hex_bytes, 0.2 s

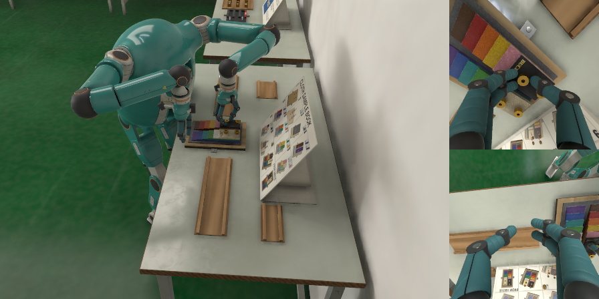R -136 815 1059, 1 100 0, 11 0 99, 23, tips 0 -21 145, 12 19 146, -12 20 147. L 20 901 1281, 0 100 0, 84 0 55, 20, tips 0 19 145, 12 -18 146, -12 -18 147. Base. Camera 1813, 1 64 77, 100 -1 0

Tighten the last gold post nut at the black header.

800800800800800800CF4800800800800800800800800800800800800800800800E978007DF80080081E800800819801800800800
